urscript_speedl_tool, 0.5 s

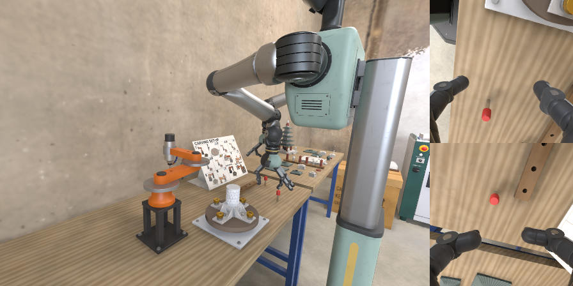R 315 312 1195, 0 100 1, -95 0 30, 39, tips 0 -29 129, 23 102 129, 0 28 131, -23 103 129. L 262 356 888, 0 100 0, -87 0 49, 71, tips 0 45 145, 23 -101 131, 0 -44 147, -23 -100 131. Base. Camera 496, 1 19 98, 100 -4 0

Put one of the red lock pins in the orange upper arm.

speedl(in_tool([-0.006, 0.002, 0.003, 0.00, 0.00, 0.00]), a=5) # right
rq_move(176) # right
set_thumb([0.000, 0.000, 0.000]) # right
set_index([0.000, 0.000, 0.000]) # right
set_middle([0.000, 0.000, 0.000]) # right
set_ring([0.000, 0.000, 0.000]) # right
speedl(in_tool([-0.005, 0.003, 0.001, 0.00, 0.00, 0.00]), a=5) # left
rq_move(109) # left
set_thumb([0.000, 0.000, 0.000]) # left
set_index([0.000, 0.000, 0.000]) # left
set_middle([0.000, 0.000, 0.000]) # left
set_ring([0.000, 0.000, 0.000]) # left
set_base([0.000, -0.001, -0.001])
